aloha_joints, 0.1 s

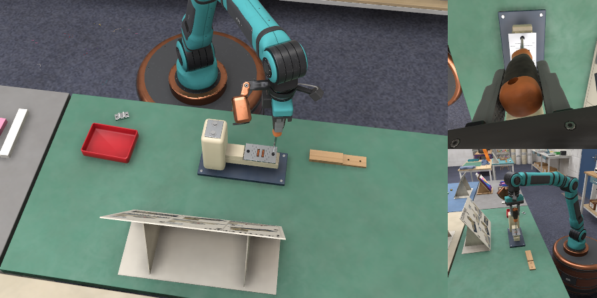R joints -29 17 63 0 99 109, 725 363 239, -1 0 -100, 99 17 -1, 33. Camera 1518 351 1295, -54 -9 -83, -14 99 -2
[-0.499, 0.303, 1.106, 0.002, 1.733, 1.900, 0.30]

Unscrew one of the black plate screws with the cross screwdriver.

[-0.499, 0.294, 1.121, 0.001, 1.720, 1.297, 0.22]
